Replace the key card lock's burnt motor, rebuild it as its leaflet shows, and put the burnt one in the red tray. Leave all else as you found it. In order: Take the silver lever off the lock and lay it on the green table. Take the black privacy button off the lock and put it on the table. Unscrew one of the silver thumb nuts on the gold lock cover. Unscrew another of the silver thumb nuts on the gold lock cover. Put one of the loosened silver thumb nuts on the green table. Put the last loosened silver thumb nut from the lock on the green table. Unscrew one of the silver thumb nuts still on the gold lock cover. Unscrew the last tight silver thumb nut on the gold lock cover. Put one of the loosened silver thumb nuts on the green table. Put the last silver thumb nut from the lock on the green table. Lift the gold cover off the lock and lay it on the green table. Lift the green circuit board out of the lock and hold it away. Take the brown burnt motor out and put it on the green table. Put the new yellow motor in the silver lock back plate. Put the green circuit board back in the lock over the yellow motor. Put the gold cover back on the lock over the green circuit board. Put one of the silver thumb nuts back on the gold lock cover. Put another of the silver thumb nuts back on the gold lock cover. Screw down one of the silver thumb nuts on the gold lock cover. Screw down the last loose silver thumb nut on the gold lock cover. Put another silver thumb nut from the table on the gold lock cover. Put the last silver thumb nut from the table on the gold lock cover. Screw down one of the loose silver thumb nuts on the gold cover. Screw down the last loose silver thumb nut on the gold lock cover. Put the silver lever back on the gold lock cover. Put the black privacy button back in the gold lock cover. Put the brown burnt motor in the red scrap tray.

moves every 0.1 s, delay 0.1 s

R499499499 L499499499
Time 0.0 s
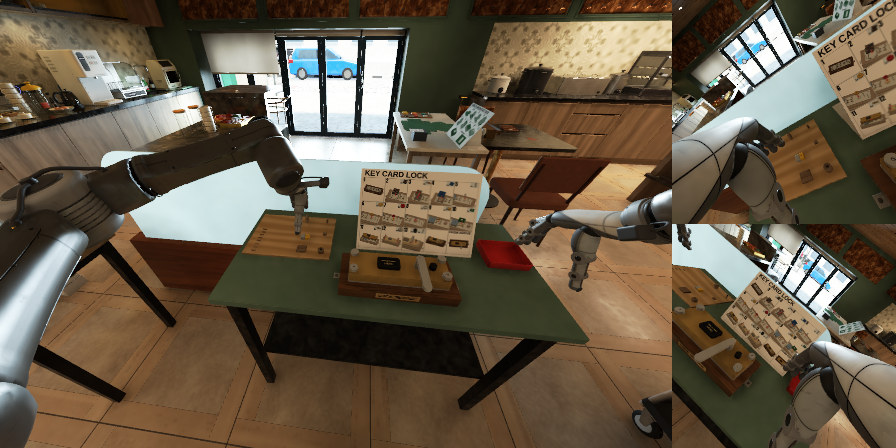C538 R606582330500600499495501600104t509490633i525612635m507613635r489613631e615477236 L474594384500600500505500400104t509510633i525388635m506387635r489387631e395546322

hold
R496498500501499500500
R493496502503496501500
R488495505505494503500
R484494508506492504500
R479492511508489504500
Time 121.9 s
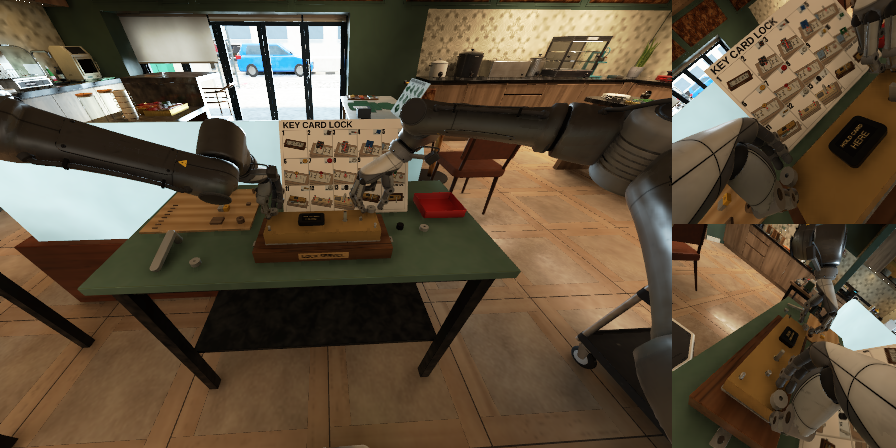C538 R524584383502600499400502502033t515526634i526575635m507576635r489544569e604523322 L456584379499600499473499404034t514475634i526425635m507425635r489456569e384504302

R500498499501542501500e506464481 L499499500500541499500
R500498498501538501500 L500498501501537499500r500500501e496513505
R499499498501536501500 L501498500501536499500e489536511
R499500498501535501500e496487495 L499499499499536499500
R499499498501536501500e501504502 L499499499499537499500
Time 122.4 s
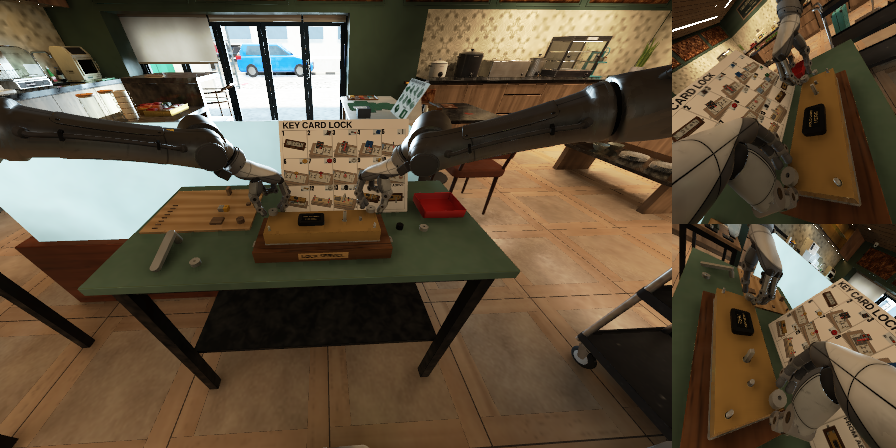C538 R524584383501600498428502569033t515526634i526575635m507576635r489544571e606505312 L455584380499600501416500446033t514474634i526425635m507425635r489456571e379510301

R500499498502540500500 L502499499499541500500
R500499498502544500500 L502499499499544500500
R499499499501546500500e475497514 L501499499499546500500
R499499499500547500500 L500499499499547500500
R499499499500547499500e458490517 L500499498499547501500
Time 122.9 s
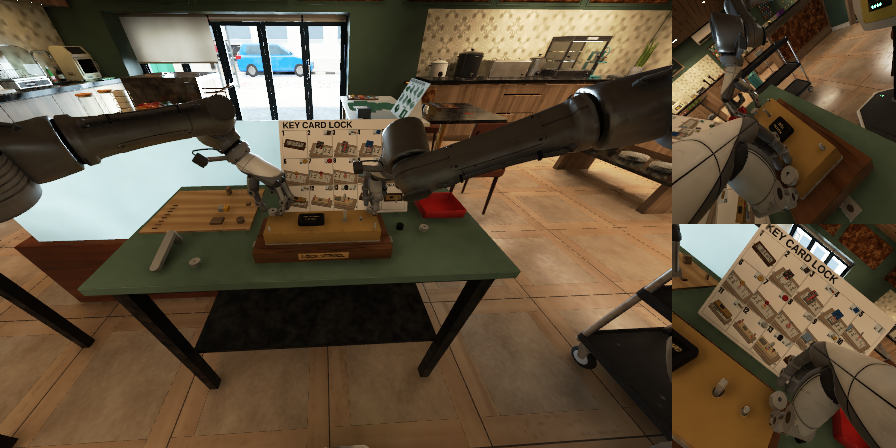C538 R524584383499600499498501600033t515526634i526575635m507576635r489544571e602505315 L456584380501600501402500522033t515474634i526425635m507425635r489456571e385527313

R500500498500545499500 L501500498499545501500
R499500498500535498500 L501501498499536501500e542505522
R499502498500524498500 L501502498499524502500
R500501498500512499500 L501500498500513502500
R500500498500504499500
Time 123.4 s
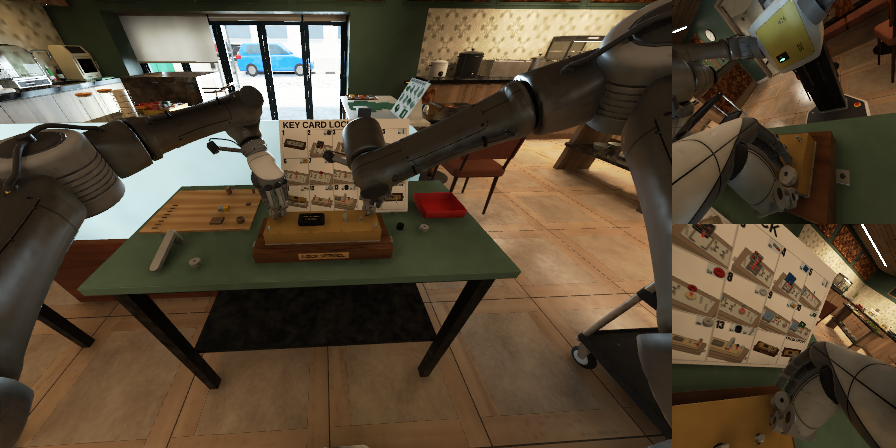C538 R524585382499600500558501581033t515526634i526575635m507576635r489544571e584501321 L456585380502600500435501576033t515474634i526425635m507425635r489456571e403532324

hold
hold
hold
hold
Rt500503500i499497500m500497500 Lt500497500i499504500m500504500
Rt501504500i499496500m500496500 L500499498500499501500t501496500i499505500m500505500
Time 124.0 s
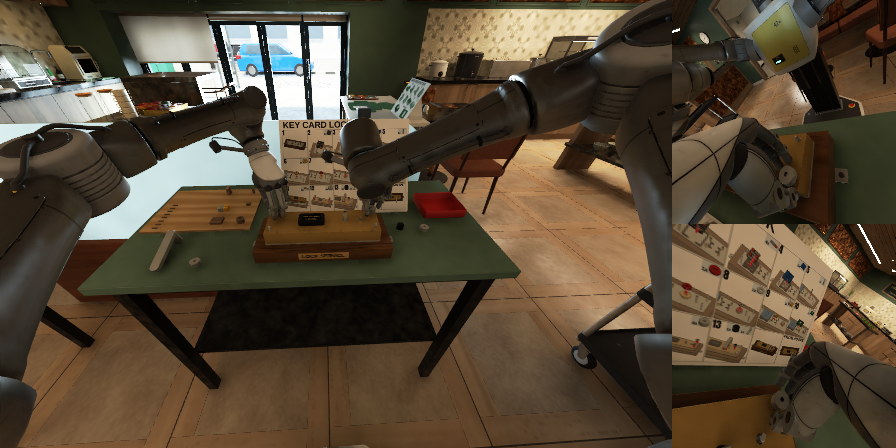C538 R524585382500600500560500580032t515526634i526575635m507575635r489544571e583501322 L456585380500600500436500577033t515474634i526425635m507425635r489456571e404533324

R500499499500499500500t501504500i500496500m500496500 Lt501496500i500505500m500505500
Rt501504500i500496500m500496500 L500499499t501497500i500505500m500505500
R501500499500499500500i500496500m500496500 L500499499500499500500t500497500i500505500m500505500
R501500499500498500500t500499500i500496500m500496500 L500500499500498500500t500497501i500506500m500506500
R501499499500497500500i500496500m500496500 L500500499500497500500t501497500i500501499m500500499
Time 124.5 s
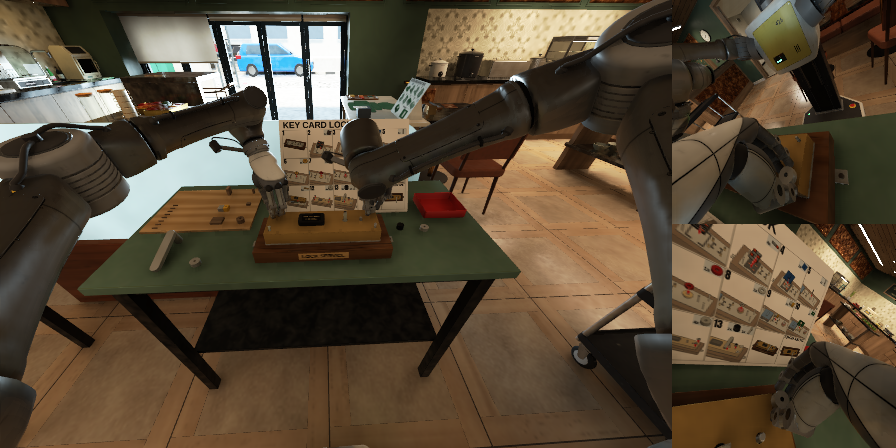C538 R524585382500600500558500581021t515531634i525568635m507569635r489544571e583502322 L456585379500600500435500576020t515469634i526433636m507432636r489456571e404532324

R500499499500495500500i500496500m500496500 L500500500500495500500t500498499i500503499m500503498
R500499499500490500500t500499500i500501500m500496500e507501498 L499500500500490500500t501491497i499505498m499506497r500500498e495498497
R500499499500485500500t500501500i500499500m500501500 L500499499500485500500t501487496i498509498m499509497r500500497
R500499499500476501500t501508499i499496499m500498499r500500499 L500498498501476500500t501486496i498510497m499509497r500500497
R500500499500468501500t501514497i499492498m500495498r500500497e530508491 L500499499501468500500t501486496i498510497r500500497e471493484
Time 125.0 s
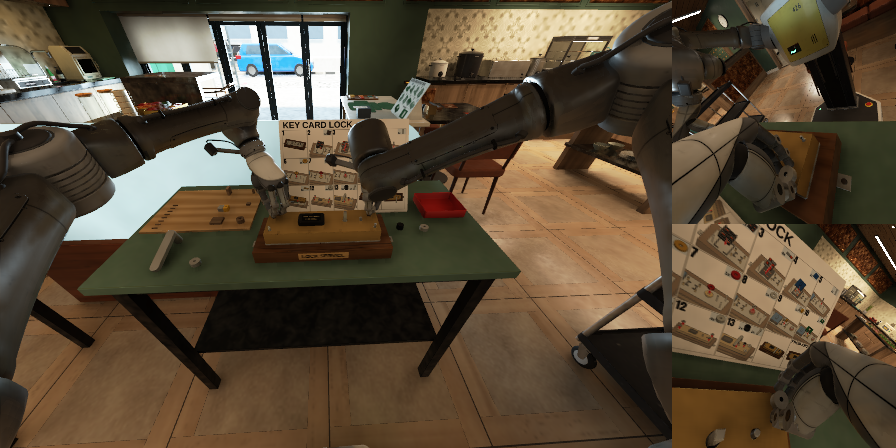C538 R524585383500600500541500591020t515530634i526567636m506566635r489544571e587502321 L456585380499600499422500562017t516467634i526434636m506434635r489456569e401531323

R500499498500464501500t501517495i498490497m500492497 L500498499501464499500t501485496r500500497
R501499498500463501500t501516495r500500497 L499498499501463499500t501485496r500500497
R501499499500463501500t501515496i498490497m500491497r500500497e526509489 L499499499500463499500t501485496r500500497e474486478
R500499499500464501500t501515496r500500497 L500499499501463499500t501486496r500499497
R500499499500464501500t501515496r500500497 L500499499501463499500t501486496r500499497
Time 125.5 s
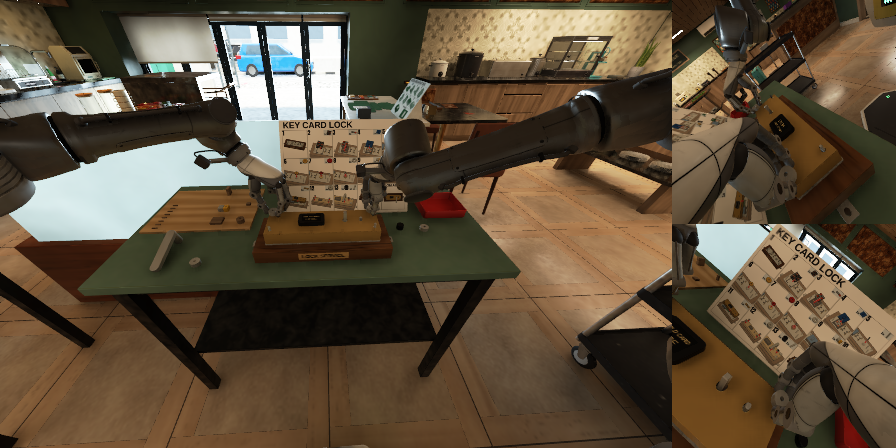C538 R524585383501600499476501597016t516533634i526566636m507565635r489544566e602505315 L456585380499600499400499501016t516466634i526434636m506434635r489456564e385525312

R501500499500464501500t501515496m500491496r500501497 L500499499501463499500t501485495r500499497e489474481
R501500499500464500500t501515496r500501497 L499499499501464500500t500485495r500499498
R501499499500465500500t501515496r500501497 L499499499501465500500t500485495m500506498
R501500500500466500500t501515495 L499499499501465500500t500486496r500499499
R501500500499466501500t501515495r500501498 L499499499501466500500t500485496e511473493
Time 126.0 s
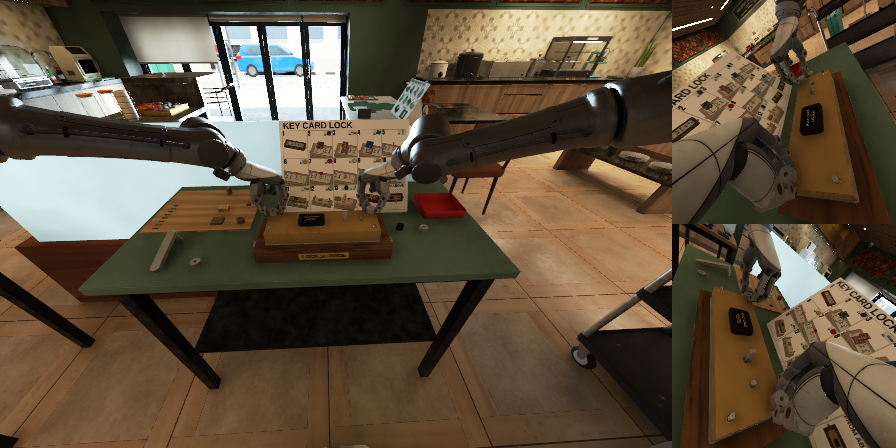C538 R524585383501600500421501562016t516533634i526566636m507565635r489545562e607506312 L456585380500600499422499438016t516466634i526434636m506435635r489454561e380511302

R502500500499465500500t501515495 L500500499501465500500t500486495
R501499499499463500500t500515495r499502499 L500500499501464500500t500486495
R501499499499463500500t500515496i498489496m499491496 L500499499501464500500t500486495
R501500499499463501500t500515496e481527521 L500499499501463500500t500486495e513500511
R501500499499463500500t500515496 L500499499500463500500t500486496
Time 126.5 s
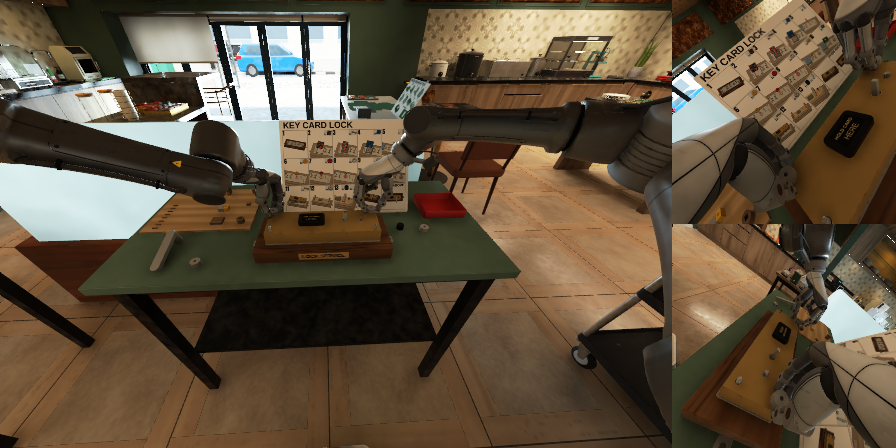C538 R524585383501600501400501500016t516534634i526566636m506565635r488547560e607521319 L456585379500600500476500403016t516466633i526434636m506435635r489454560e383504300

R501500499499463499500t500514496 L500499499500464500500t500486496
R500500499499464499500t500514496 L500500500500464501500t500486496i497510497e529493518
R500500499499464500500t500514496 L500500499500463501500t500485496
R501500499499463499500t500514495e458510518 L500499499500463501500t500485496m501505498
R500500499499464499500t500514496 L500499499500465501500t500484496
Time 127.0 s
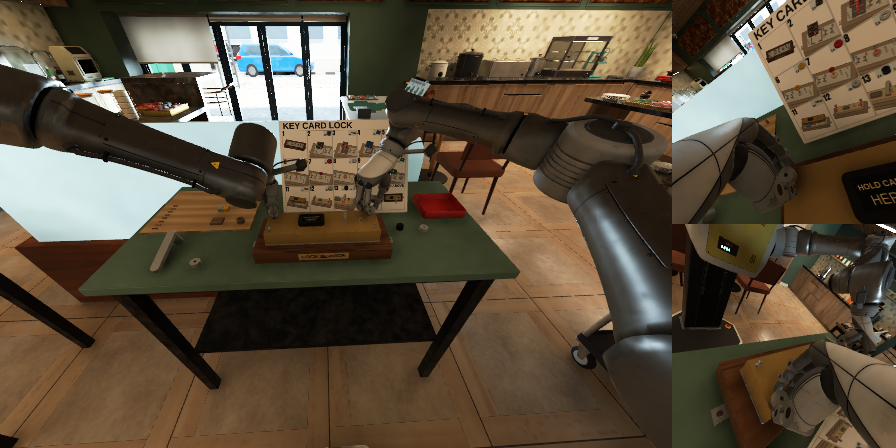C538 R523585383500600501422500437015t516534634i526566636m506565635r488547560e592530329 L455585379500600501543500410016t516467634i525435636m506435635r489454560e395501308

R500500499499475499500t500514496 L500499499500476501500t500484495e527497512
Rt500514496 Lt500484495
Rt500514496 Lt500484495
Rt500514496 Lt499484495
Rt500512496i498491497m500493497 Lt499487496i499508497m500504498
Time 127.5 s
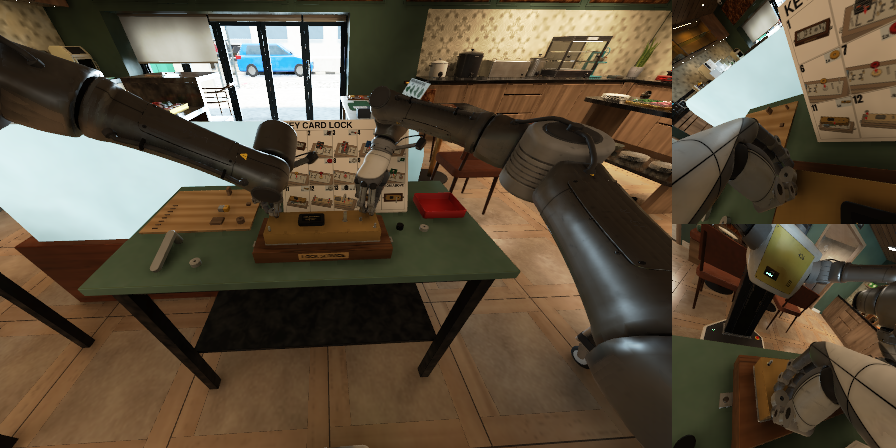C538 R523585382500600500443500418015t516533634i526566636m506565635r488547560e581532333 L456585379500600501566501425016t516467634i525435636m507435635r489454560e405499312

R501499499500501499500t500505499i499496499m500497499 L500500499500501500500t500494498i499503499m500502499
R501499499500503499500t500499500i500501500m500501500 L500500499500502500500t500501500i500499500m500499500
R501499499501505500500 L500499499500505500500
R500499499500508500500 L500498499500508500500i500499500m500499500
R500498498500512500500t500499500i500500499m500500499 L500497499500513500500t500501500m500499500
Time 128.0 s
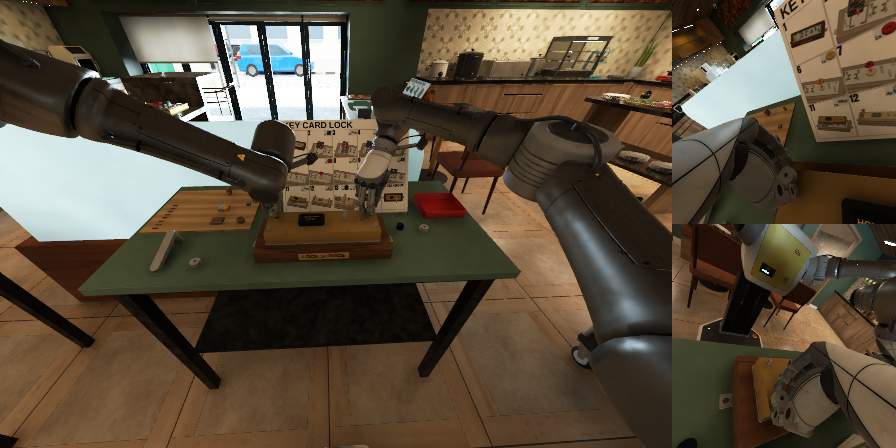C538 R523585382501600500439501421019t516532634i526568636m506567635r488547560e583532333 L456585379499600501562501422020t515469634i526433636m507433635r489454560e404499311

R500497498500518500500t500498500i500502500m500502500 L500496499500518500500t500502500i499498500m500498500
R501496498500528500500t499494500i499507500m500507500r500499502e526493489 L500497499500528499500t499506500i499493500m500493500r500501502e476505489
R501497499501539501500t499494500i499508500m500509500r500499505e536489483 L500499499500539499500t499507500i500492500m500492500r500501506
R500498498501545501500t499496500i500505500m501506500r500499505 L499499498500545499500t499503500r500503507
R500498498500547501500t500499500i500501500r501499506e535480476 L499499498500547499500m500498500r500502507
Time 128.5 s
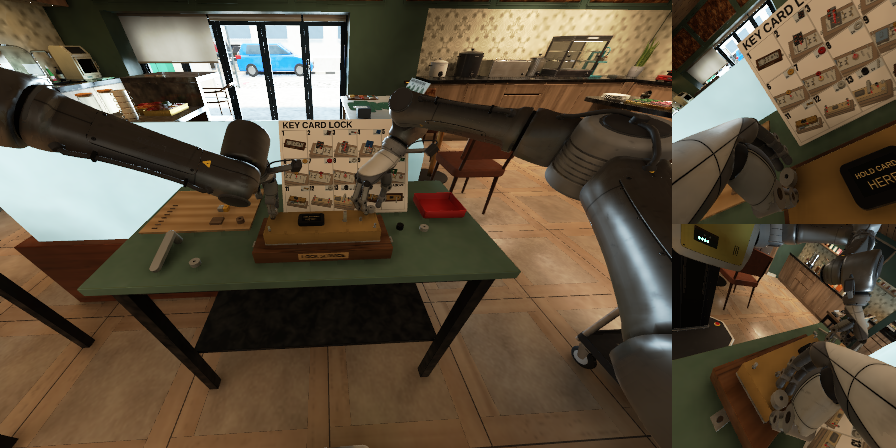C538 R524584383502600500408502461033t515526634i526575636m506575635r488546563e595528328 L456584379499600500515500401034t514476634i525426636m507425636r489455564e393500306

R500498499500547501500r501499505 L498499499500546499500t500498500r500501505
R501499499501545501500r500498505 L498500499500545499500e488501490
R500499498502542501500 L499499499500542499500r500500502
R500498498502538501500r500499502e499463483 L500498500500537499500e500503502
R499498498501535501500e487457486 L500498501500534499500e492525509
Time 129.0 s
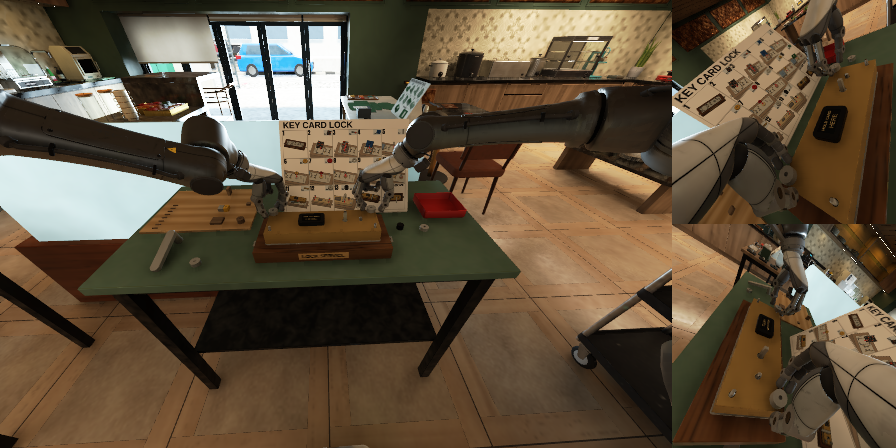C538 R524584383502600499409502541033t514526634i526575636m507576635r489544571e608513315 L455584379499600500438499422033t515474634i526424636m507424636r489457571e383502299

R499499498501534501500e486467491 L500499500500534499500e486543514
R498500498501533500500e497493498 L499500499499533499500
R499500498500534500500 L500500499499535500500
R501500499501540501500 L502499499499540500500
R500499499501544500500 L501499499499545500500
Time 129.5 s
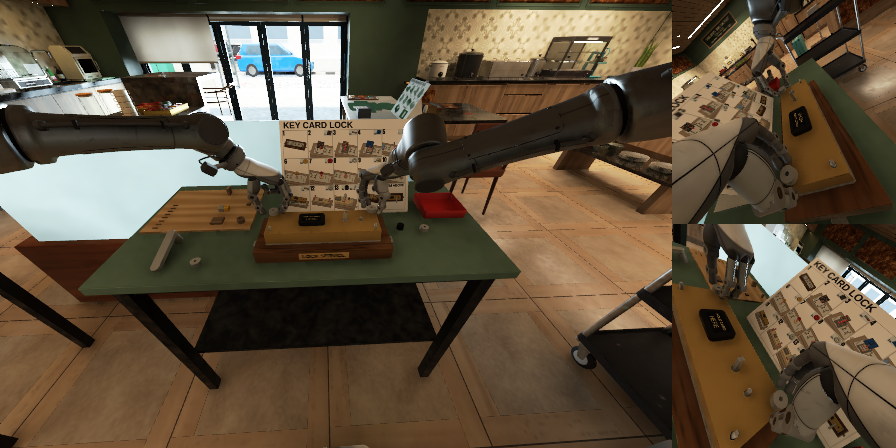C538 R524584383500600498452502588033t514526634i526575636m507576635r489543571e605502311 L455584380499600501403500475033t515474634i526424636m507424636r489457571e379518305

R499499499501546500500 L500499499499547500500e531527531
R499499499501547499500 L500500499499547500500
R499499499501547499500e456491517 L501500498499546501500e545515531
R499500499500543499500 L501500498499543501500
R500501498500533498500 L501500498499534502500
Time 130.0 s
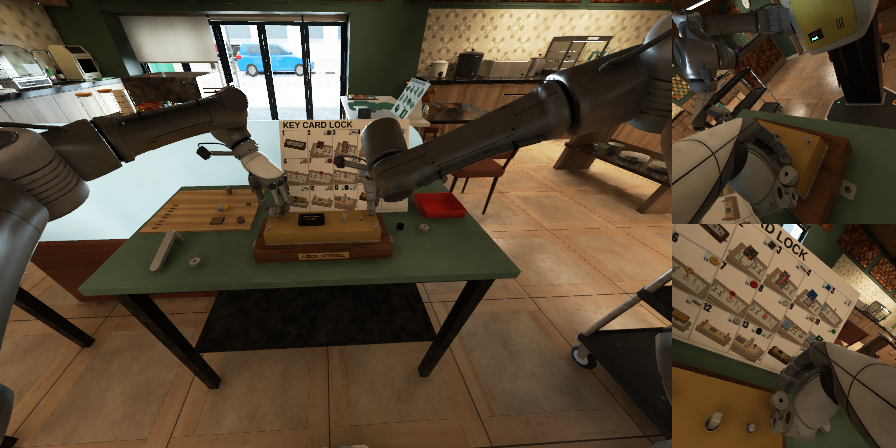C538 R524584383498600500536501593033t514526634i526575636m507576635r489543571e592500318 L456584380501600501417501556033t515474634i526424636m507424636r489457571e394531319

R500501498500522498500 L501502498499522502500e530502514
R500501498500510499500 L501502498499510502500
L501500498500503502500
R500500498499500499500 L500499499
hold
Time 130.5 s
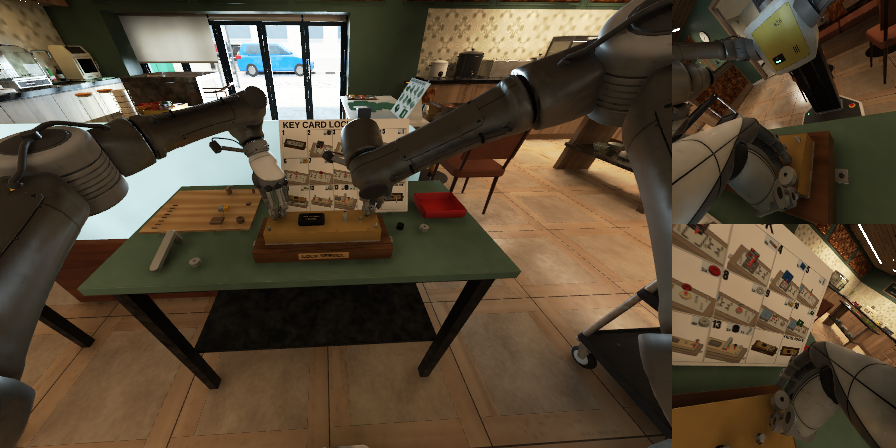C538 R524585382499600500559500581033t514526634i526575636m507576635r489543571e582499321 L456585379500600500436500577033t515474634i526424636m507424636r489457571e404532324

hold
R500498499t500502500i500497500m500498500 Lt500498500i500504500m500503500
Rt501504500i500494500m500495500 L500499498t501495500i500506500m500505500
R500498499 L500499498500499500500i500506500m500505500
R500499499500499500500t501504500i500494500m500495500 Lt501496500i500506500m500506500
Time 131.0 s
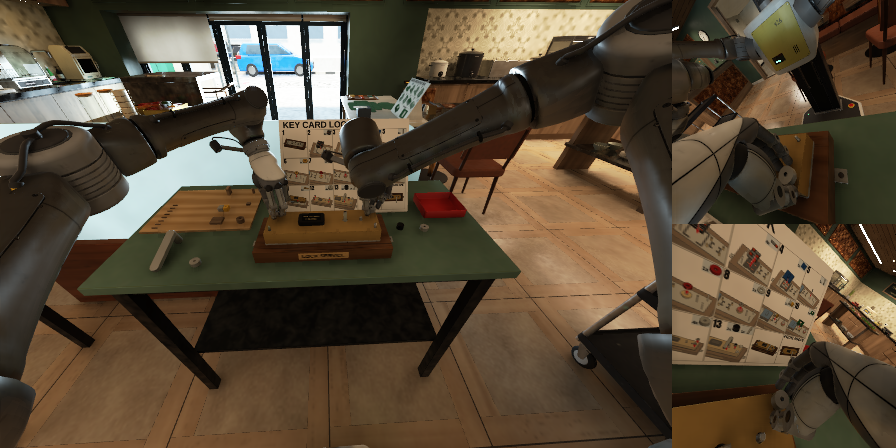C538 R524584382500600500559501581027t515528634i526571636m507572635r489543571e581499321 L456585379500600500436500577026t515471634i526429636m507428636r489457571e405532324

R500499499500498500500i500494500m500495500 L500499498500499500500t501496500i500506500m500506500
R501499500500498500500t500503500i500494500m500495500 L500499498500498500500i500507499m500506499
R501499499500497500500t500503500i500499499m500495500 L500499499500497500500t500498499i500503499m500502499
R500500499500495500500t500503499i499497499m500499499 L500499499500495500500t501491497i499504498m500504497r500500498
R500500499500491500500t501510497i499494498m500497498r500500498e506501499 L500499499500490500500t501485495i498507497m500507496r500500497
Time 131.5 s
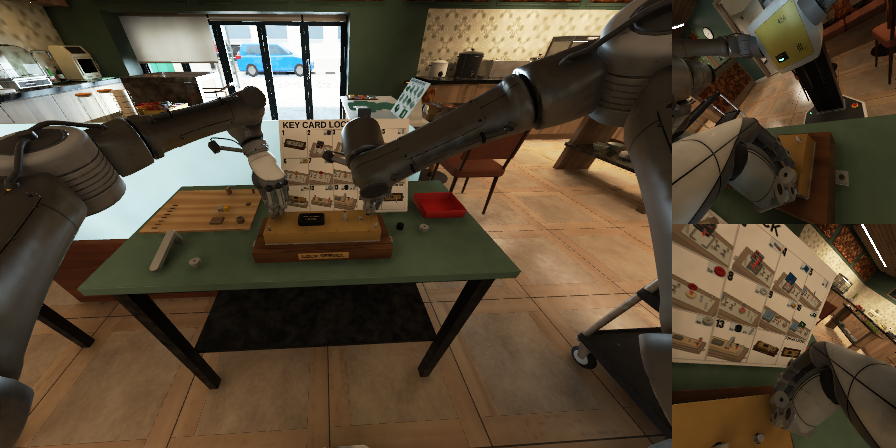C538 R524584383500600499556501583019t515531634i526566636m507567636r489543571e582499321 L456585379500600500433500574019t515468634i526434636m507433636r489457571e404532324

R500499499500485500500t501512497i499493498m500496498r500500497 L500499499500485500500t501486496r500500497
R500499499501476501500t501511497r500500497 L500499499501476500500t501489497i499506498m499505498r500500497e480496490
R500499499501468501500t501512497i499493498m499494498r500500497 L500499499501468500500t501490497r500500497
R501499499500464501500t501514496r500500497e532509490 L500499499501464499500t501488497i498507498m500506498r500500497e470490481
R501499499500463500500t501515496i498492498m500493497r500500497 L500499499500463499500t501486496i498508498m500507498r500500497
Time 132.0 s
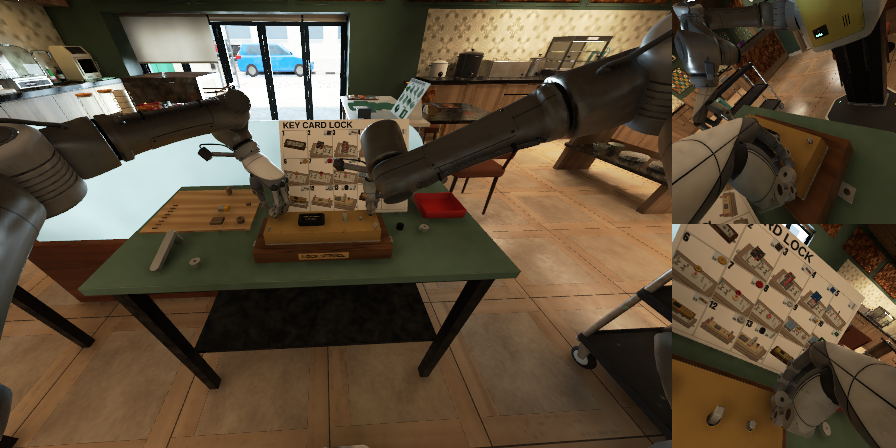C538 R524585383500600500517500599017t516532634i526564635m506566635r489544567e592501318 L456585380499600500408499540017t516467633i526434635m506434635r489457566e394529319

R501499499500463501500t501516495m500493497r500501497 L500499499500463499500t501485496r500499497
R501499499500463501500t501516495i498491497r500501497 L500499499501463499500t501485495i498509497r500499497e478482478
R501499499500464501500t501516495r500501497 L500499499501463499500t501485496
R501499499500464501500t501515496r500501497e506498494 L500499499501464500500t501485495r500499498
R501500500499464501500t501515496 L499499500501464500500t501485495e497469483
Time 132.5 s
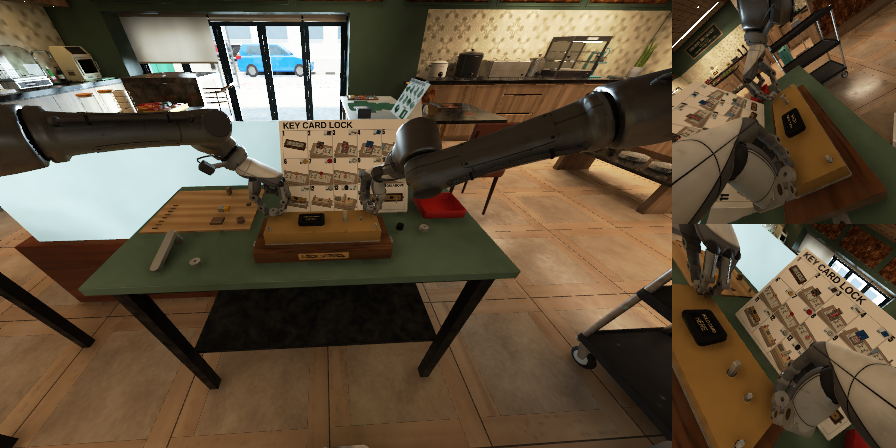C538 R524585383501600499451501587016t516533633i526564636m506566635r489545562e605504313 L456585380500600499404499473016t516466634i526434635m506434635r489456562e381520307

R501500501500465500500t500515496r500501499e501505503 L499499500501465500500t501485495r500498499
R501500501500466500500t500515496r500501499e508525509 L499499500501466500500t500485496
R502500500500467501500t500515495 L500500499501467500500t500486496e509475492
R502500500499466501500t500516495 L500500499501466500500t500486496e501494497
R501500500499464500500t500515496 L500500499501465500500t500486496
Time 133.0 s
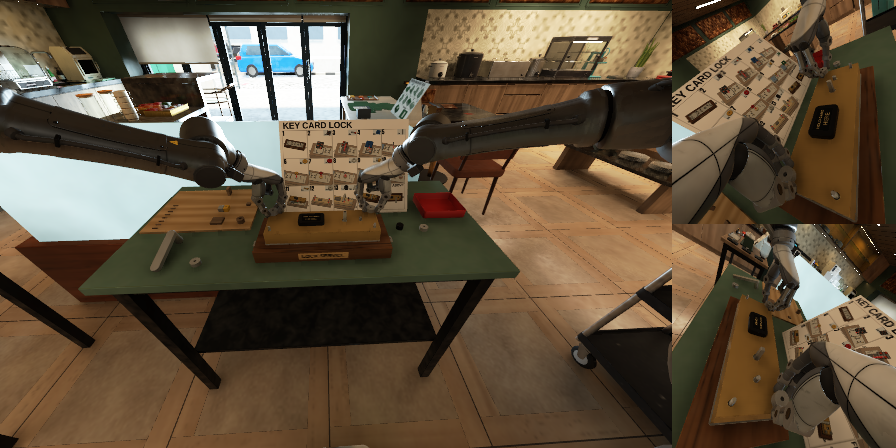C538 R523585383501600500409501541016t516533634i526565636m506566635r489546560e607510314 L455585380500600499439499421016t516466634i526434635m506434635r489454560e383503300

R500500500499463500500t500514496 L499500499501464500500t500486496
R500500500499463500500t500515496 L500499499501463501500t500486496
R500500500499463500500t500515496e475523521 L500499500501463501500t500486496
R500500500499463500500t500514496 L500500500500464501500t500486496
R500500500500463500500t500514495 L500499499500464501500t500485495e529493517
